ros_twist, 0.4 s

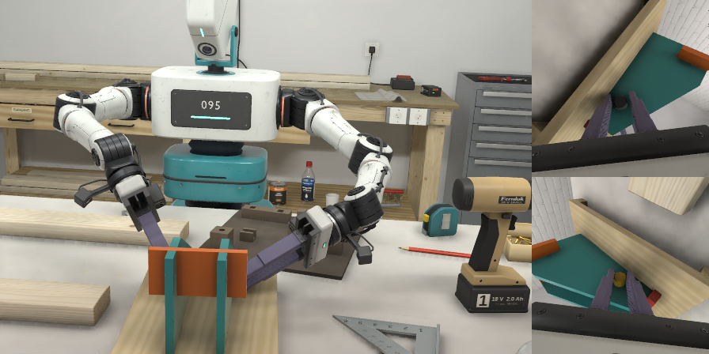R 744 31 82, 52 54 -66, -76 -5 -64, 24. L 740 154 78, 49 -79 -37, 65 5 76, 36. Base. Camera 1755 251 553, -96 -6 -28, -8 100 3

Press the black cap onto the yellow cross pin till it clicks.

right_twist: {linear: {x: -0.002, y: -0.002, z: 0.002}, angular: {x: 0.00, y: 0.00, z: 0.00}}
right_gripper: {position: 0.036}
left_twist: {linear: {x: -0.003, y: 0.001, z: 0.001}, angular: {x: 0.00, y: 0.00, z: 0.00}}
left_gripper: {position: 0.040}
cmd_vel: {linear: {x: 0.000, y: 0.000}, angular: {z: 0.000}}
